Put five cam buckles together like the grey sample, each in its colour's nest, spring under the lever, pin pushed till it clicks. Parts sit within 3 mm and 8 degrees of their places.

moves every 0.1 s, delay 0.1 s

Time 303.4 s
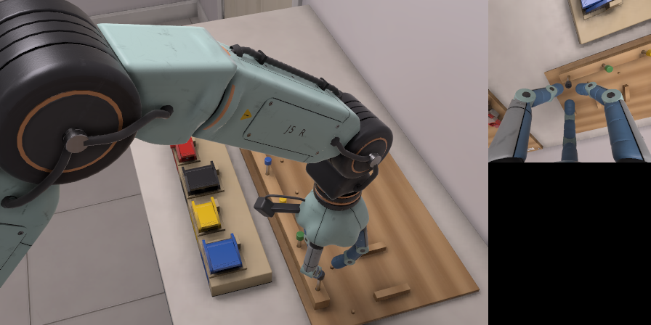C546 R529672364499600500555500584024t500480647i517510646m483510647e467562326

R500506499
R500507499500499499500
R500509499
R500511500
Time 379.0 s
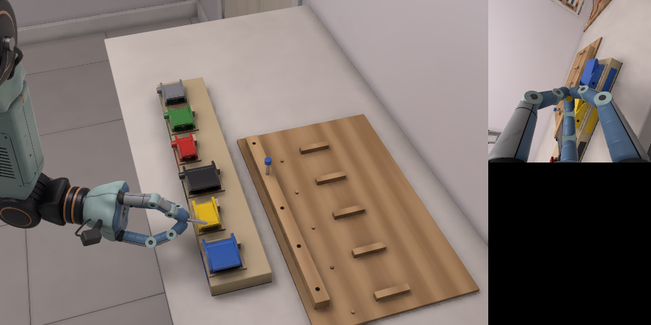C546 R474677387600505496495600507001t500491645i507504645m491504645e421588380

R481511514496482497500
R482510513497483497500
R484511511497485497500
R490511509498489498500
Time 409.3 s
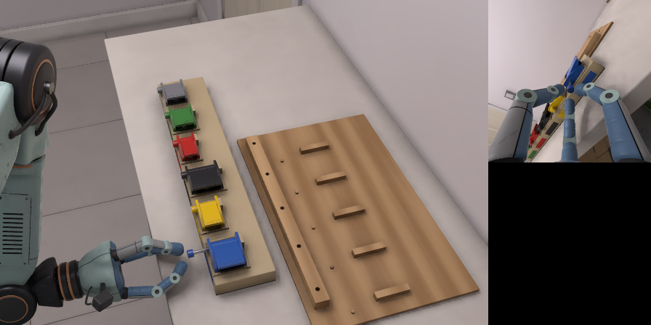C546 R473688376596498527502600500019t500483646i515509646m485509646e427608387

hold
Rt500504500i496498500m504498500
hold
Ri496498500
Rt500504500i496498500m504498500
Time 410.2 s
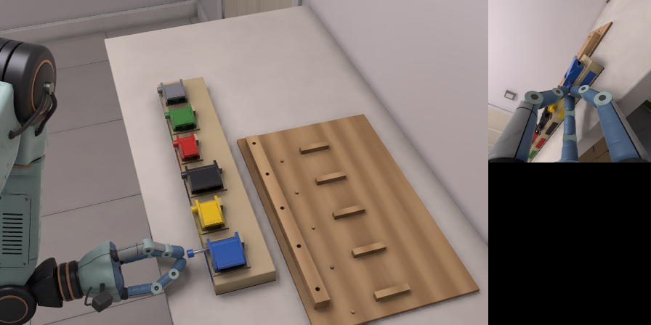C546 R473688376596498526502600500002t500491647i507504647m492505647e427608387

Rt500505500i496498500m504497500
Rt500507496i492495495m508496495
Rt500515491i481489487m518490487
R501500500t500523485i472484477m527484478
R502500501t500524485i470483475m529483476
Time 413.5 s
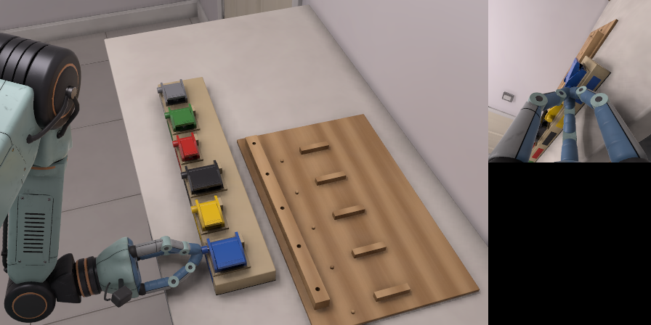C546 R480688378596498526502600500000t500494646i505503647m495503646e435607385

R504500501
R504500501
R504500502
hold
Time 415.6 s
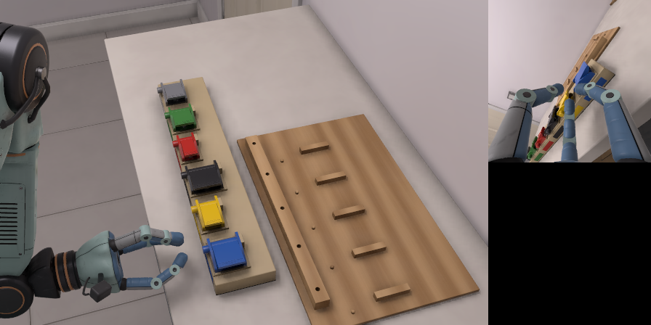C546 R473680376596498527502600500022t500481646i516509646m484509646e426598384

R498494499
R499497500
hold
hold
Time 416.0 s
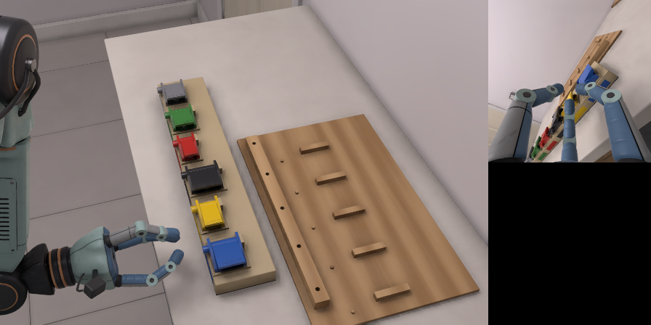C546 R473678376596498527502600500022t500481646i517510646m484509646e425596383

hold
R500498500t500488500i510506500m489506500
R500494500t500476500i521512500m479512500
R501490499501502500500t500469500i529517500m471517500
R503487498502504500500t500464500i533519500m467519500
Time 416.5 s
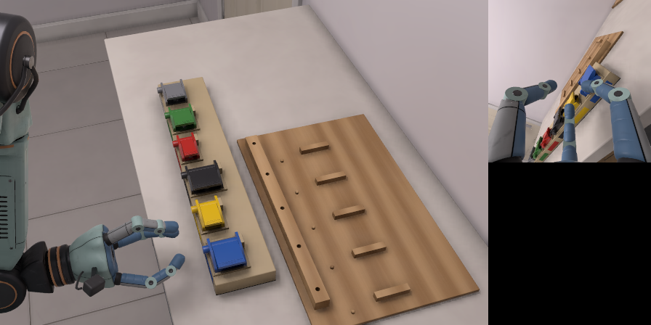C546 R473675376597498525502600501065t500458647i535520647m465520647e425594382

R505486497503508500500t500463500i534519500m466520500
R507488496504512500500t500472499i525514499m475515499
R509489495505514501500t500486499i515508498m485509498
R511488495506516501500t500495500m494503499
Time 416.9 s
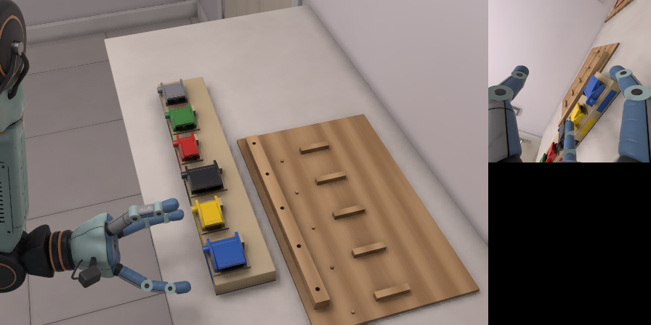C546 R476670373600498510502600506142t500420647i569539647m431540647e425586378

R512489494506517500500t500497500
R512490494506516500500t500499500
R511489494506516500500i500501500
R511488494506517500500
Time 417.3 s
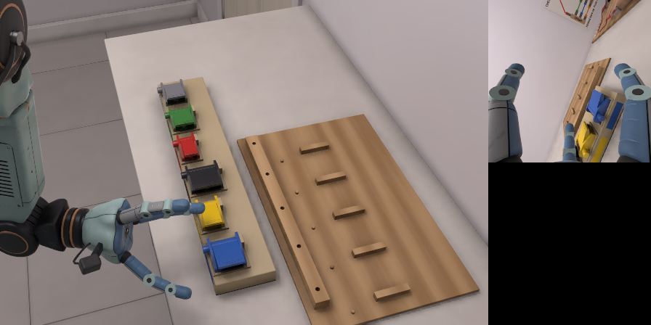C546 R481665370599498484504599515142t500418647i571541646m429541647e429580374

R511489495506516500500
R511489496507516501500
R509488496508516502500
R506488497508515502500
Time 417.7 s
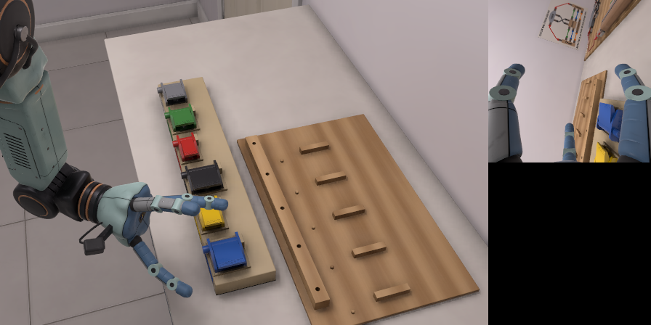C546 R485660368592503461507597524142t500418647i571541646m429541647e433575369

R505488498508515502500
R505489499508514503500
R504489499508514503500
R504490499509515503500
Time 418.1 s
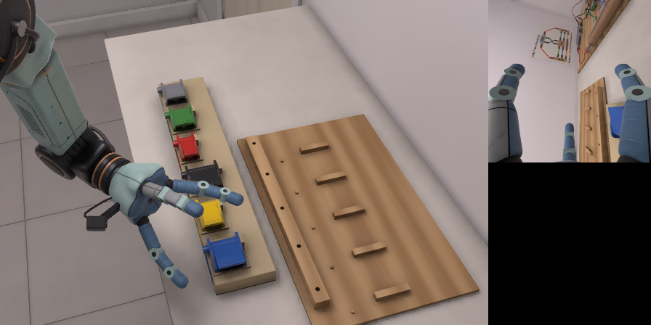C546 R487655366579514440510593535142t500418647i571541646m429541647e436570363

R503491502510514503500
R502492504511513504500
R502492506511513504500
R502492507511513504500
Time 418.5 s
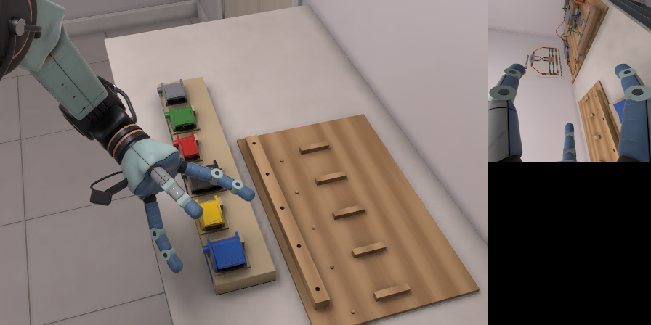C546 R487652367566527430513588546142t500418647i571541646m429541647e438566359

R502493507511512504500
R501493506510512504500
R501493506510511504500
R501494505509510503500
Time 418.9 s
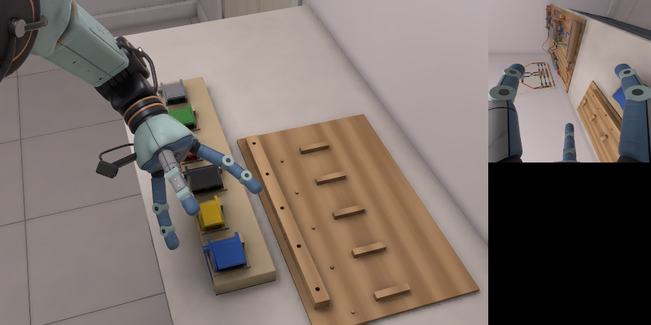C546 R488649370551543425517580557142t500418647i571541646m429541647e441564355

R501496504506507502500
R501498502504505502500
R500499501
hold
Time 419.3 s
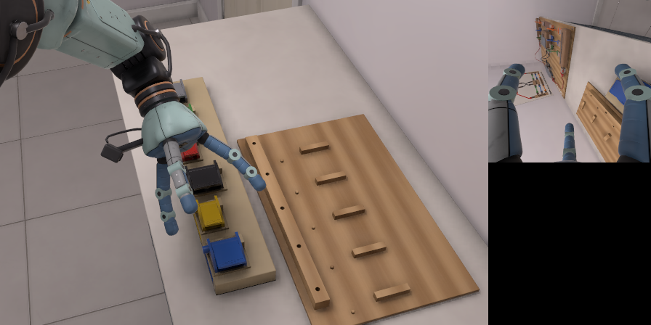C546 R488649371543549424519577561142t500418647i571541646m429541647e442563354

hold
R500500500
hold
hold
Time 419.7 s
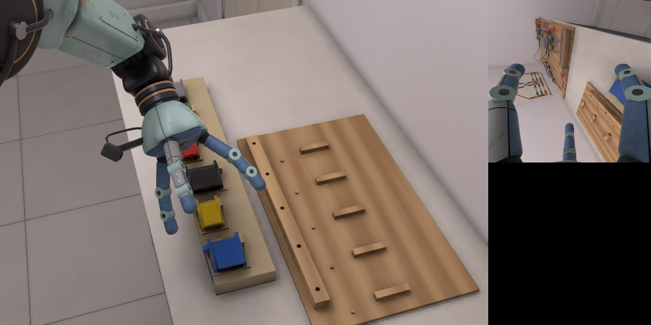C546 R488648371543549424519577561142t500418647i571541646m429541647e442563354

hold
hold
hold
hold
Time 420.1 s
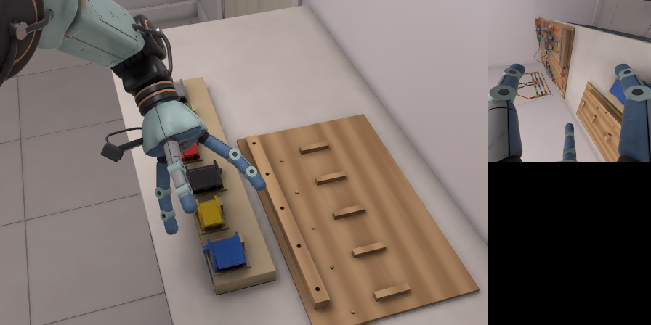C546 R488648371543549424519577561142t500418647i571541646m429541647e442563354

done
